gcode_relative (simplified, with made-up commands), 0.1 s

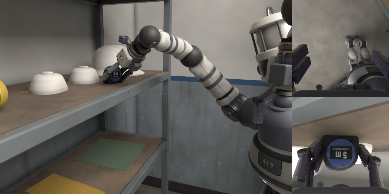R 517 -356 1183, 31 -73 -60, 92 39 0, 71. L 339 220 1134, 0 0 -100, 0 -100 0, 120. Camera 749 501 1309, -38 -90 -23, -92 39 0

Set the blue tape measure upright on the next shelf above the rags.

T1 G91 G1 X0.1 Y-0.3 Z-0.8 A0.0 B0.0 C0.0 S98.6
